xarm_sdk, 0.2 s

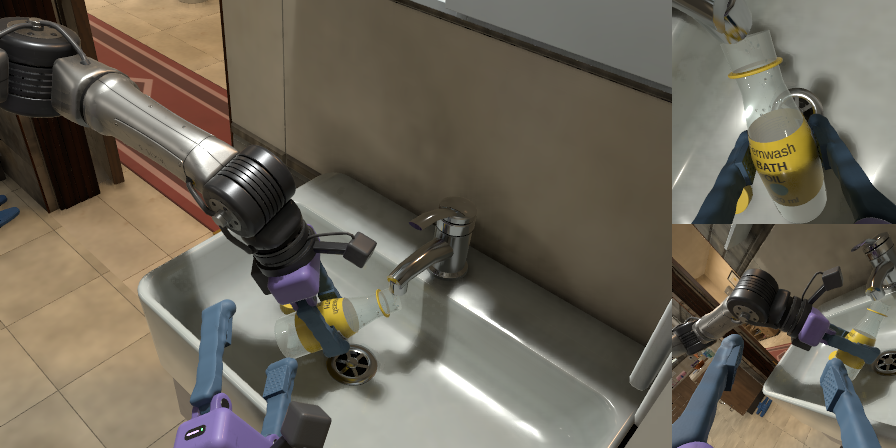R 496 194 968, 3 100 0, 57 -2 -82, 74. L 574 338 837, 42 -2 -91, -3 -100 0, 46. Camera 549 -157 1401, 4 77 -64, 100 -2 3
right.set_servo_cartesian([496.2, 194.3, 967.8, -90.3, -34.6, -1.4])
right.set_gripper_position(626)
left.set_servo_cartesian([574.1, 338.3, 836.9, 179.7, -24.9, -1.5])
left.set_gripper_position(391)

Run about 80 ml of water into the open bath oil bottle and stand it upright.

right.set_servo_cartesian([496.1, 194.2, 967.9, -90.3, -34.6, -1.4])
left.set_servo_cartesian([574.1, 338.3, 837.1, 179.7, -24.9, -1.6])
left.set_gripper_position(310)
